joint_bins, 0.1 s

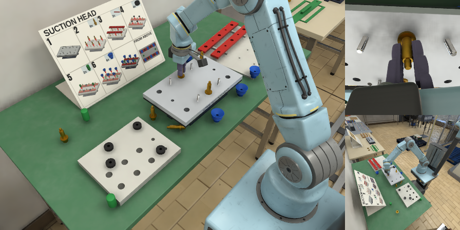R joints 16 36 4 99 -17 52 -40, 571 -122 101, 0 0 -100, 26 -97 0, 12. Torso joints 530. Base. Camera 23 507 769, 47 -50 -73, -73 -68 0

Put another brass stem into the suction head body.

128 128 128 128 128 128 128 94 128 128 128 128
